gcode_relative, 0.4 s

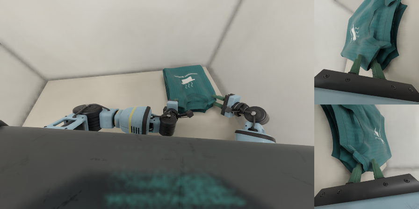R 515 -303 869, 73 47 -50, 52 9 85, 29. L 472 -81 870, 83 -27 -48, -52 -9 -85, 29. Base. Camera 142 5 1373, 53 4 -85, 7 -100 0

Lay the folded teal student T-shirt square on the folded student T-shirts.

T1 G91 G1 X-22.2 Y-5.9 Z0.1
T2 G91 G1 X-25.8 Y-1.0 Z0.2
